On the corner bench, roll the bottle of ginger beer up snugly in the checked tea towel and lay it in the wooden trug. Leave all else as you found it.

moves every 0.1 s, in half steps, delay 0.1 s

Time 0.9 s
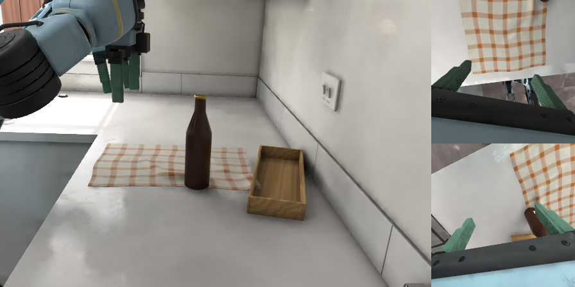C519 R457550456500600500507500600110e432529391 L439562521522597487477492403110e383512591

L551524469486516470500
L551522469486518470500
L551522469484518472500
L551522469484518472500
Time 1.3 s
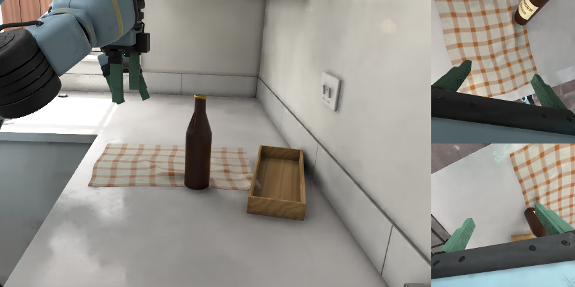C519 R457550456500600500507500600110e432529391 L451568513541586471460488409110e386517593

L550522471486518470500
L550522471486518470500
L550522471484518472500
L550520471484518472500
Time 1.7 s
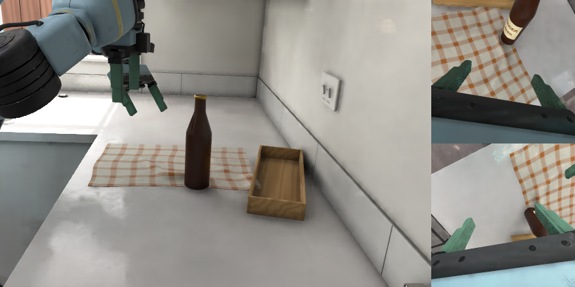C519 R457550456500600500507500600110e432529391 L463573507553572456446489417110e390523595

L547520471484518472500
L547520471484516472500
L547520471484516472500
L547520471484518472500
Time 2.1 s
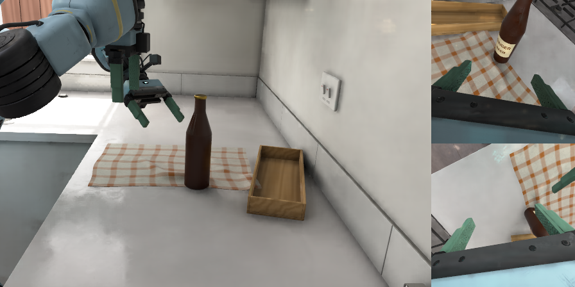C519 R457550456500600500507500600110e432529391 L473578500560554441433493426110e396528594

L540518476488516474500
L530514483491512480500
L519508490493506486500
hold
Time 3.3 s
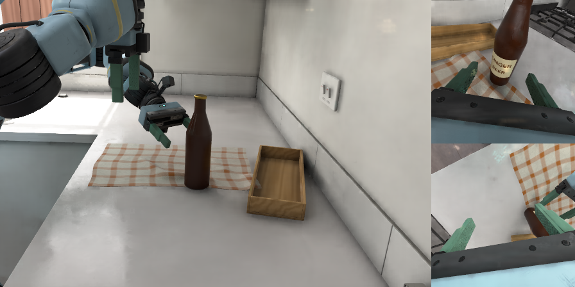C519 R457550456500600500507500600110e432529391 L487586488561537430424500434088e411545590

L537516455
L532508461
L525506469
L514504483
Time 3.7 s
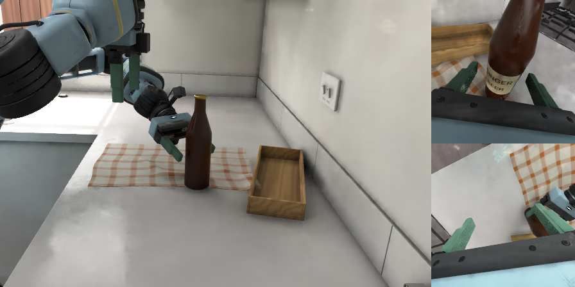C519 R457550456500600500507500600110e432529391 L494590479561537430425500434088e422549582

hold
hold
L500500500500500500460
L500500500500500500460
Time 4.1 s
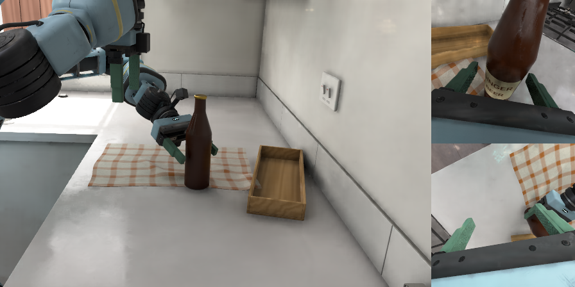C519 R457550456500600500507500600110e432529391 L495590478561537430425500434088e424550580

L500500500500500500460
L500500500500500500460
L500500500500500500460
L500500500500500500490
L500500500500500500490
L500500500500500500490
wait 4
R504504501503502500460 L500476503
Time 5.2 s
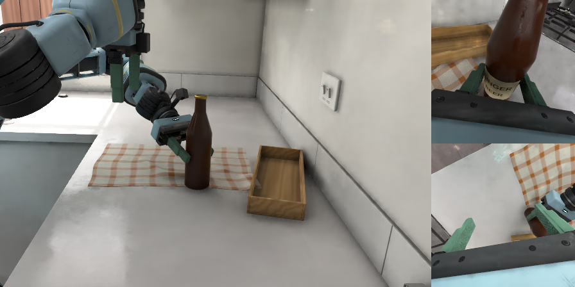C519 R457550456500600500507500600110e432529391 L495590477561537430425500434061e424550580

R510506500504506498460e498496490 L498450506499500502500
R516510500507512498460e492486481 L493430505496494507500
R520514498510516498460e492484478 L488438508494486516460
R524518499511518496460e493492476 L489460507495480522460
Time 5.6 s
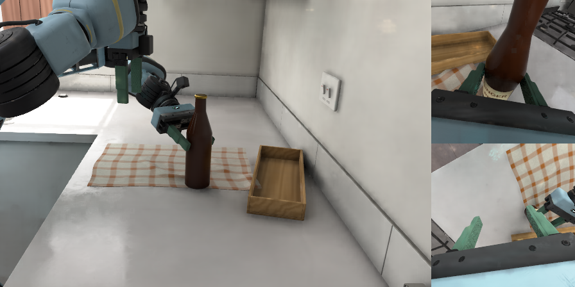C519 R459552456501600503512497599074e431528389 L495581479561538431426497433063e422541580

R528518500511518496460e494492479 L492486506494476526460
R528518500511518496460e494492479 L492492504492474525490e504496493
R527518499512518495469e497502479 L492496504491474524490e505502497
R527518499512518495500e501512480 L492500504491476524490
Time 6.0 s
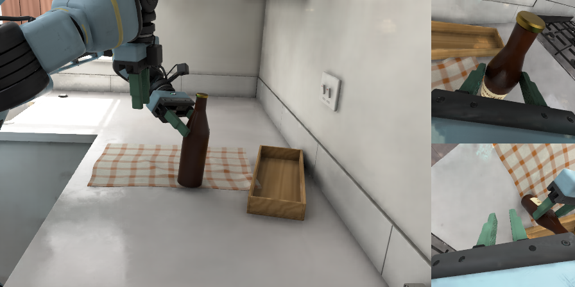C519 R465556456504599511525488596016e430526385 L493576480565547440441481422062e421535579

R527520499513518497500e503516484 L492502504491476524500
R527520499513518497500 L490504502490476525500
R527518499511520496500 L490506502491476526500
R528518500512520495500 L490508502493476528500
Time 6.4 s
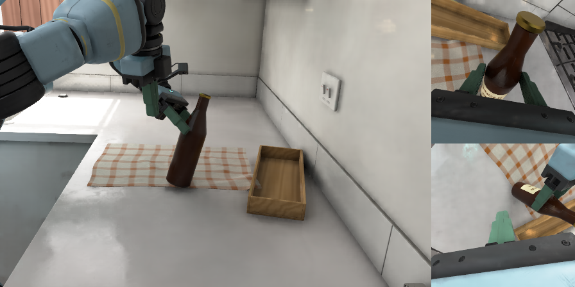C519 R471560456509598519538479590000e430529381 L491576481566555449462466414062e422534577

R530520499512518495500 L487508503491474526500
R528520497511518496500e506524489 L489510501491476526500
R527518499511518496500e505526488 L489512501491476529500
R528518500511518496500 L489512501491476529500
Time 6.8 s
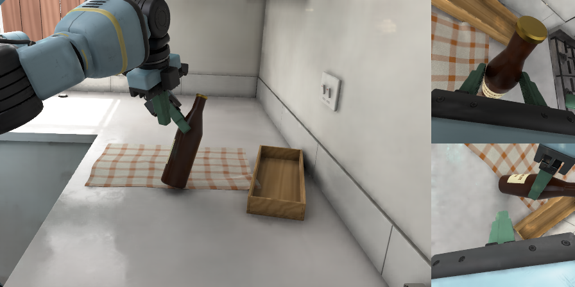C519 R478564455516595526550470581000e431534378 L489577482564564458486456412062e423530574

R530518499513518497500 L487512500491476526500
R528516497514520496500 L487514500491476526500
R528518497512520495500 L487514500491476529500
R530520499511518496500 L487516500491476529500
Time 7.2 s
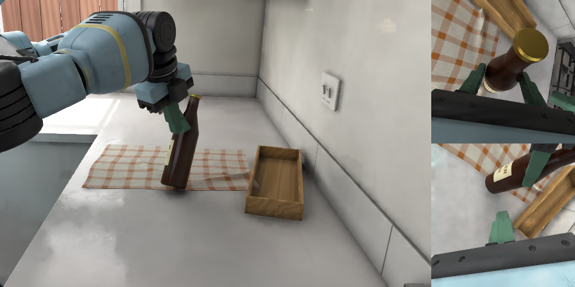C519 R484568455522592532560461570000e432538375 L487578482558573465512449415062e424528572

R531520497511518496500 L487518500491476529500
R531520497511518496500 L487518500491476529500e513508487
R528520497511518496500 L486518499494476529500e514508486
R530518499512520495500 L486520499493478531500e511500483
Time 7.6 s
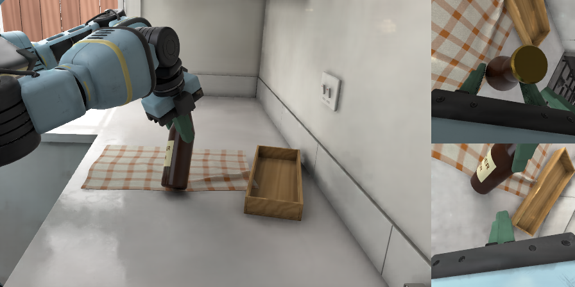C519 R490573455530589536568454557000e432542373 L484578483549581469538448424062e425527570

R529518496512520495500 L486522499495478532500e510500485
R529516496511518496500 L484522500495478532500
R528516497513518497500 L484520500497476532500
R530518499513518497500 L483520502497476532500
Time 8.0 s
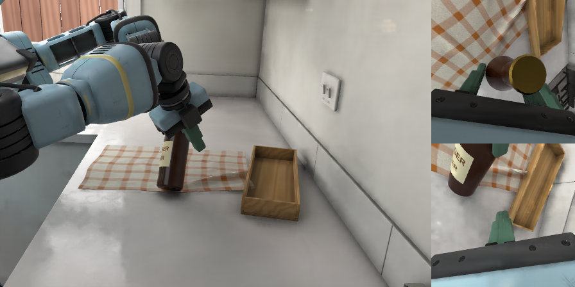C519 R497577454538584538574447542000e432545372 L481579482538587470561452437062e427527568

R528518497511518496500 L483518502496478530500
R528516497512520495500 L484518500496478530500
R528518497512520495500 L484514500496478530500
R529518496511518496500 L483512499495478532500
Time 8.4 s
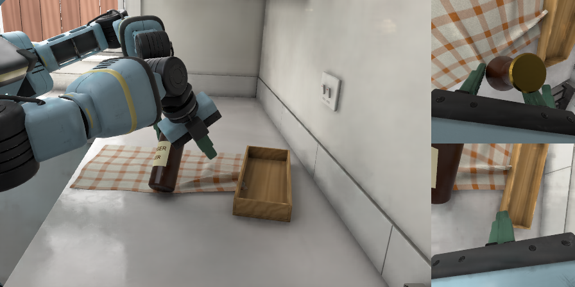C519 R502580454545580540577443529000e432549371 L479581483527592470578461451062e428527566

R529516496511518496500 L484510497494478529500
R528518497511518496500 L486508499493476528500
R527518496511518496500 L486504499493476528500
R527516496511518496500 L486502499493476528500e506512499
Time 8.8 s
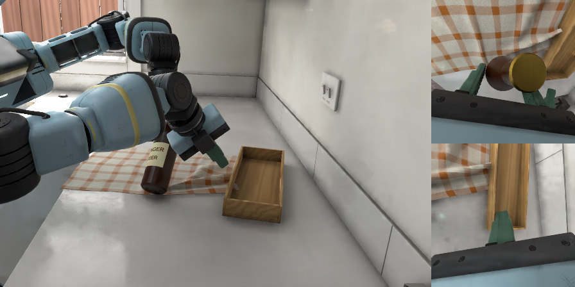C519 R509584453553575540578439512000e433553371 L476582482513594469592477469062e429528565

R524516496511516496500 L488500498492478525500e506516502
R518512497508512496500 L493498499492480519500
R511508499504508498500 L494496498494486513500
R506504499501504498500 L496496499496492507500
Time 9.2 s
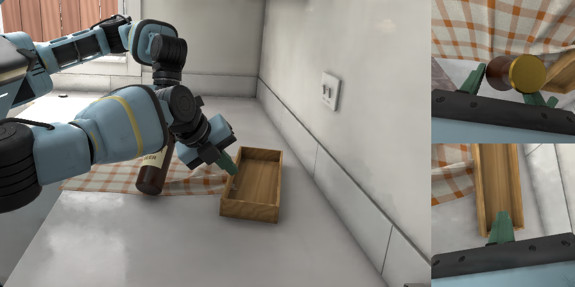C519 R515588452560570538577436496000e433556372 L473584482499593464599497489062e430531565

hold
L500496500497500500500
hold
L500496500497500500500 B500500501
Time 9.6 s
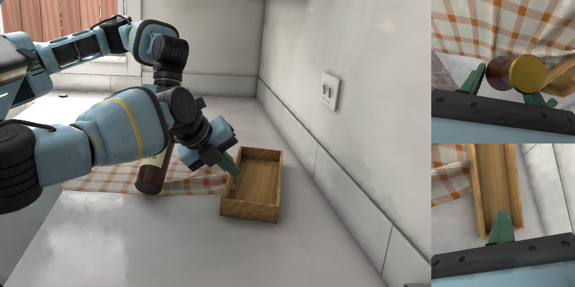C519 R516588452561569538576436494000e433556372 L472584482497593463600500492062e430531565

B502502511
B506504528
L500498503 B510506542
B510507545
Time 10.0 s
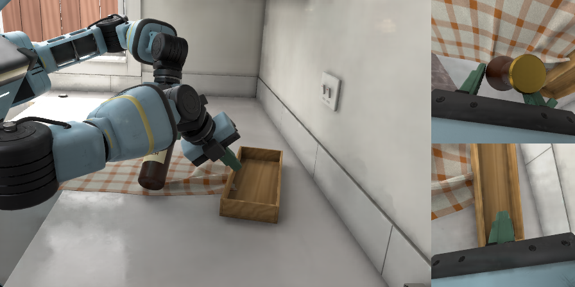C519 R517588463559569541577436498000e437556377 L473583490499593463600500498062e427531569

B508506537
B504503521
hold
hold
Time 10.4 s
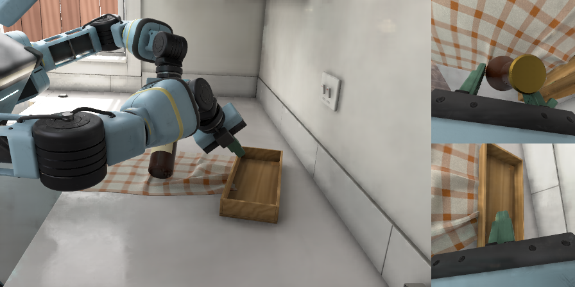C519 R520588482555570546576436506000e450556390 L473584505503593463600500507062e418531581

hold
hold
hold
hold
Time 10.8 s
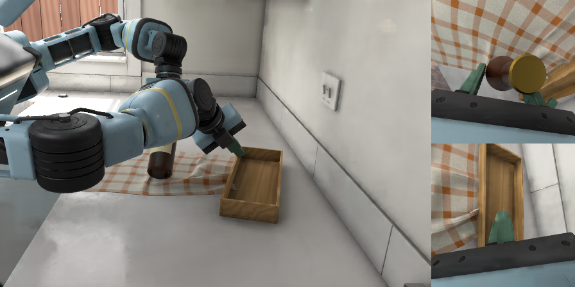C519 R520588481555569546576436505000e449556390 L473584504502593463600500507062e418531580

hold
R496502499499500502528 L481492485497506500500
R491504495497500503500 L463488467497512500500
R485504493496500507500 L452488455498514499500
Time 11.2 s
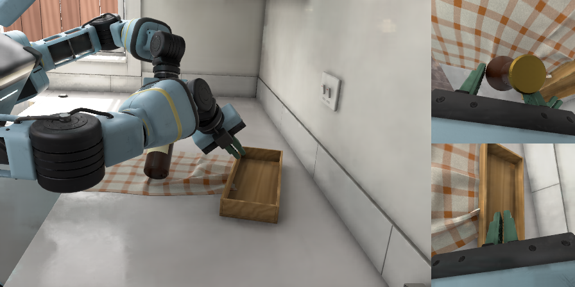C519 R519589481554570546577436506012e450556390 L470583501501593462600500504062e418531580

R480506489494500511500 L452496455500514500500
R475510490493498512500 L471514476
R472512487493498515500 L490532502497502500500
R470512489492500516500 L499538523e496530520
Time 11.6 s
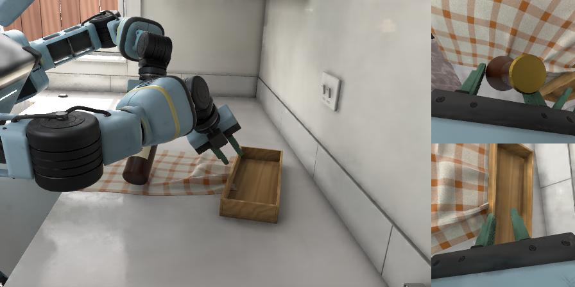C519 R515590479550575543581442509028e449555389 L462584494499593463600500496062e419528578

R470512489490500515500 L502540533
R470512489491498514500 L501542530
R472512487493498515500 L501542527503500500500
R476510488493500515500 L502538523
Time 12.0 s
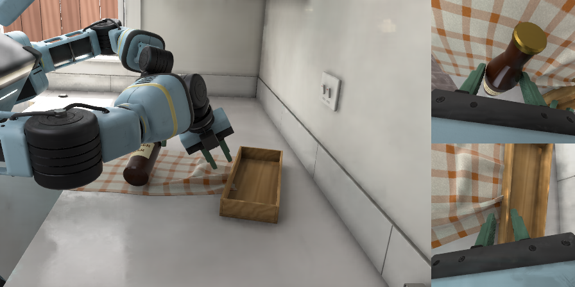C519 R508593476539584538588453513028e449554388 L462594500498592462600500496062e418534583

R480508489494500511500 L502532517
R484506492496500507500 L500528513
R488506495498500506500 L500522510
R494502498497500503500 L501512506
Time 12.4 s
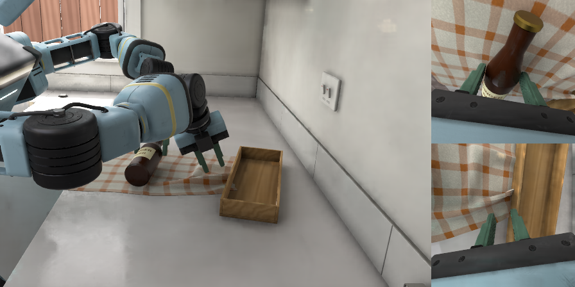C519 R504595473532588535591461514028e449554387 L462601504499593462600500496062e417537585

hold
R500500500
hold
R500504500
R504520501
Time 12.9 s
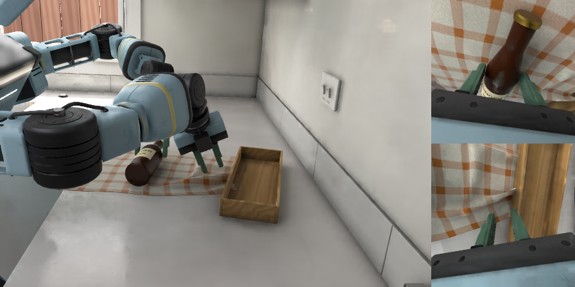C519 R503595473532589534591462515028e449554388 L463602504499593462600500496061e417538585

R507536501
R506546502
R506544502
R503534503
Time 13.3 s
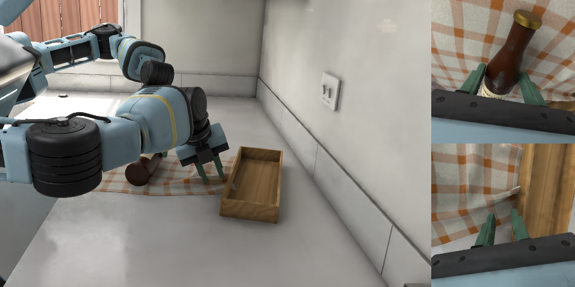C519 R504602474532589534591462515028e449557388 L463602504499593462600500496061e417538585

R502524501500500500510
R506510502499498504500
R509508502498498509519
R513508503497498510500
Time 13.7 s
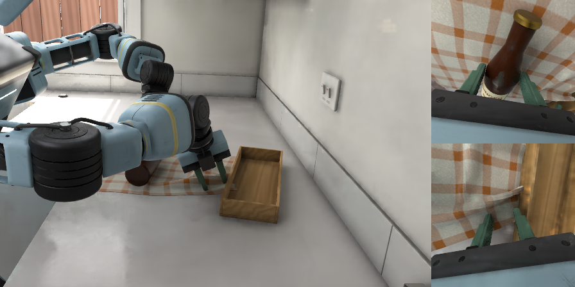C519 R506606474530589534592463516044e449560389 L462602504499593462600500496061e417538585

R514510501497498510517
R519508502496498507500
R519510502496498507518
R519510502496498507500
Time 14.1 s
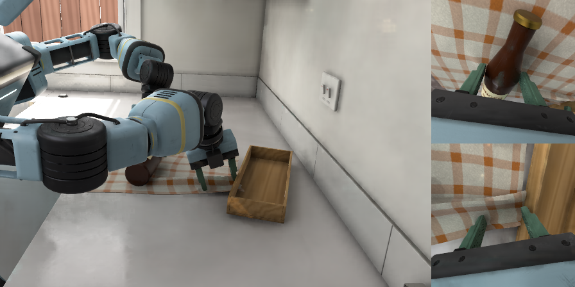C519 R508605475523592533594470518070e450559394 L462602504499593462600499496061e417538585

R520512501498498506518
R522508502499500504500
R523508501497500503519
R523508503497500503500
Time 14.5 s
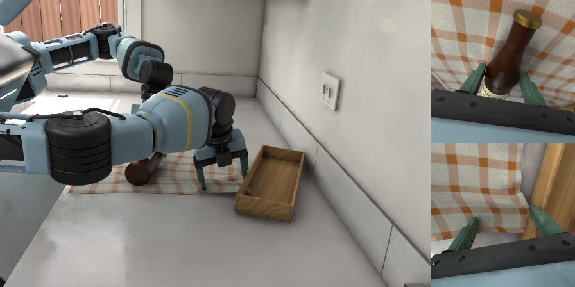C519 R511605476517593532595476520097e451559401 L462602504499593463600499496061e417538585

R523508503
R522500502500502500500
R520494501
R519492502
